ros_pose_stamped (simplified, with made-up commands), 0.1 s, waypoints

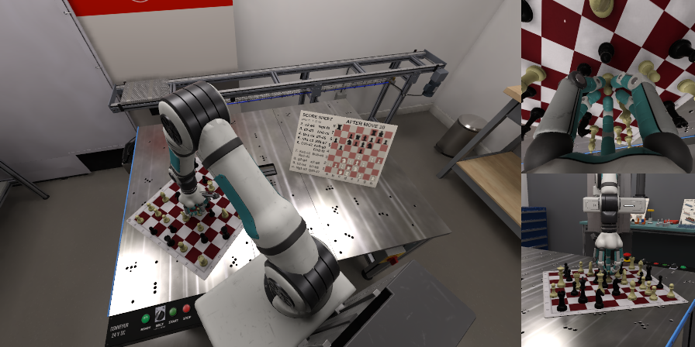R 551 77 50, 0 0 -100, 14 99 0, 25, tips 0 -20 146, 20 -6 147, 12 17 146, -12 16 147, -20 -6 147. Base. Camera 5 144 902, 50 -36 -79, -58 -81 0
pose: {position: {x: 0.5510, y: 0.0775, z: 0.0503}, orientation: {x: 0.071, y: 0.997, z: 0.001, w: 0.001}}
gripper: {position: 0.0247}
thumb: {thumb_x: 0.0000, thumb_y: -0.0203, thumb_z: 0.1463}
index: {index_x: 0.0195, index_y: -0.0062, index_z: 0.1471}
middle: {middle_x: 0.0122, middle_y: 0.0168, middle_z: 0.1462}
ring: {ring_x: -0.0118, ring_y: 0.0161, ring_z: 0.1469}
little: {little_x: -0.0197, little_y: -0.0061, little_z: 0.1467}
base: {forward: 0.0000, left: 0.0000, turn_left: 0.000}

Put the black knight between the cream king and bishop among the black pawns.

pose: {position: {x: 0.5738, y: 0.0851, z: 0.0991}, orientation: {x: 0.071, y: 0.997, z: 0.002, w: 0.001}}
gripper: {position: 0.0346}
thumb: {thumb_x: 0.0000, thumb_y: -0.0253, thumb_z: 0.1473}
index: {index_x: 0.0235, index_y: -0.0082, index_z: 0.1471}
middle: {middle_x: 0.0153, middle_y: 0.0208, middle_z: 0.1472}
ring: {ring_x: -0.0148, ring_y: 0.0201, ring_z: 0.1469}
little: {little_x: -0.0237, little_y: -0.0081, little_z: 0.1467}
base: {forward: 0.0005, left: -0.0002, turn_left: 0.000}
